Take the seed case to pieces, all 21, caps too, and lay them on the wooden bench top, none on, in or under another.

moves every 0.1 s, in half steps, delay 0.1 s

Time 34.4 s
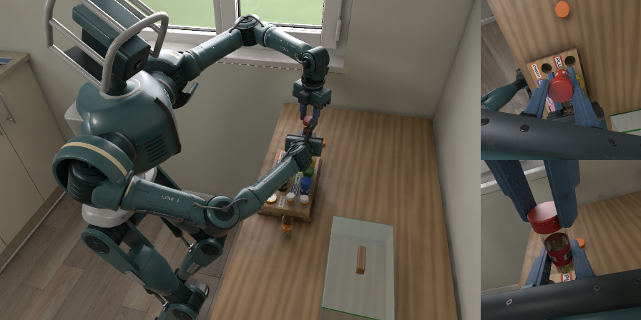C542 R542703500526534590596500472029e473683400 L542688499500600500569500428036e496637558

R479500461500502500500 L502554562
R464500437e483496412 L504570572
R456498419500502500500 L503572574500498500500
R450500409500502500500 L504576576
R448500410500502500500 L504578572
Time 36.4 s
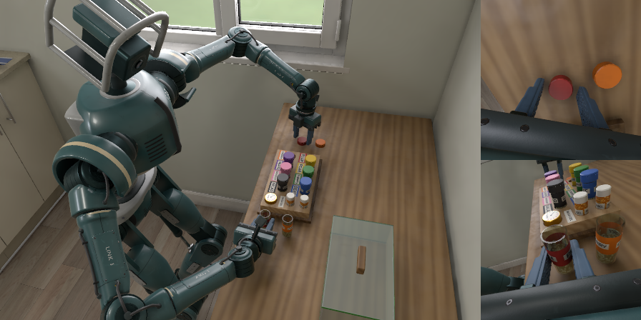C542 R504728432534534588593500464029e424693343 L544732531500600500570500428052e487653572

R500504500500500500519 L499410494
L492408475
R500498500 L481422453
R500498500 L472448431502500499500e516476483
R499496498 L466474414
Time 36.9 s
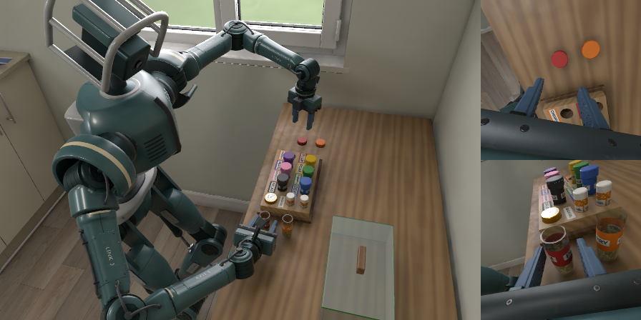C542 R504729432534534588593500464048e424694344 L542711525500600499570500428052e485647573

R499484494e500486491 L464492406
R498468492e499476485 L462500405
R496446487e496466478 L463502407500502500500
R492430479e491458473 L464502410
R491422478 L472502429
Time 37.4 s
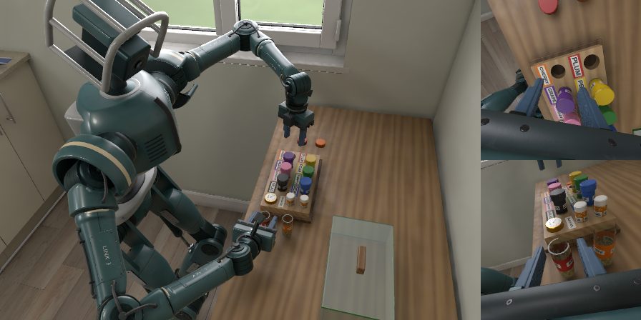C542 R503720429534534588593500464048e424689341 L530708497500600501569500428052e494643564

R492422479 L480502450
R495438485 L489500474
R496460488
R499478494
hold
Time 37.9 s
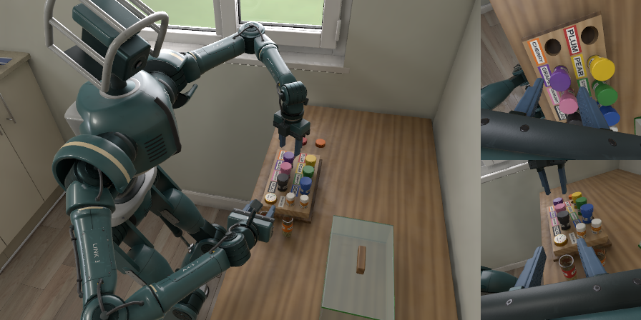C542 R501703425534535588593500464048e421679335 L527708488500600500569500428052e499643556

hold
hold
L500516500
L498530501
L497536499
R502500504 L497530499500500500460
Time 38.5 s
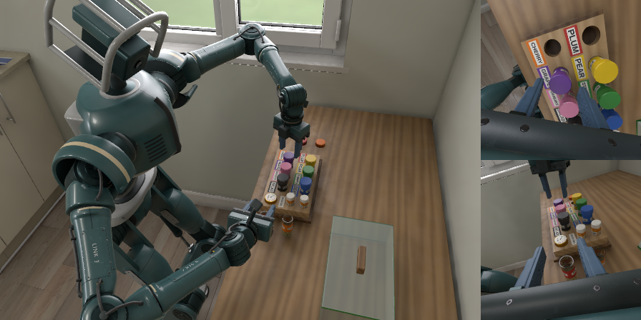C542 R501703425534534588593500464048e421679335 L527712488500600500569500428052e499644556

R506500517 L499518498500500500460
R513500536499498498500 L500508500500500500460
R525498559500496500500 L500502500500500500460
R533498580500496500500
R538498590500496500500
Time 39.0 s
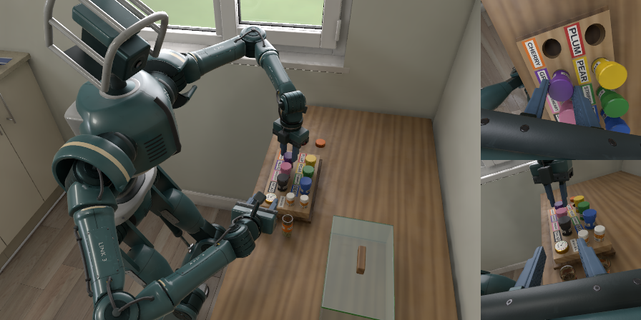C542 R504703432532534588594500466048e428681338 L526716488500600500569500428036e499646556

R537500589500496500500e581500547 L500498500
R538498590500496500500 L500488500
R536498591499496498500 L500472500
R536498591499496498500 L500452500
R537498589502496499500 L502436499
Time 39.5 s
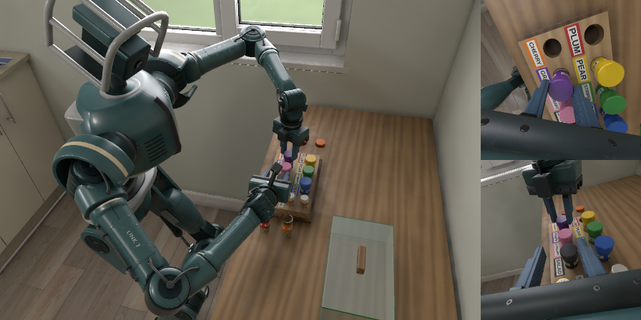C542 R515703458528534590595500470048e450682352 L526713488500600500569500428036e499645556

R531500581 L502430499
R528500575500498500500 L502430499
R527498572 L500444500
R521500570 L501464502e496480500
R519500560 L500482500
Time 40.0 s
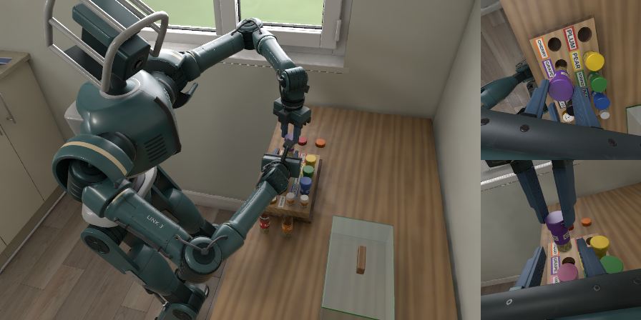C542 R523703478526534591596500473048e465682371 L526697487500600500569500428036e498639557

R512500543
R506500521
R503500505 L500500500
hold
R500500500
